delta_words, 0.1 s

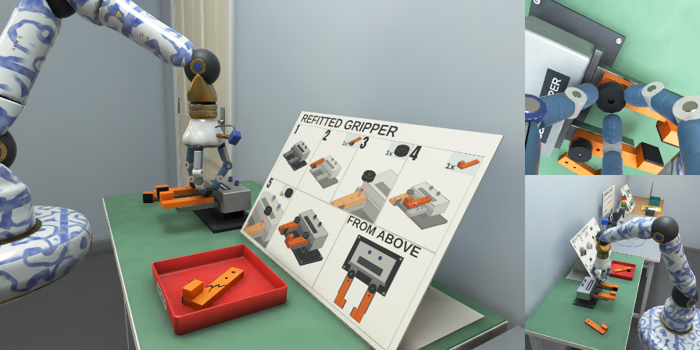R -124 214 748, 0 100 0, -92 0 -39, 25, tips 0 -23 147, 18 10 146, -16 9 146. Base. Camera 1165, 1 24 97, 100 -2 0

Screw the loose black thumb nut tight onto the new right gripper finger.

R up 4 near 1 ccw 29 open 4t500498499i502501499m497502499 B500500500
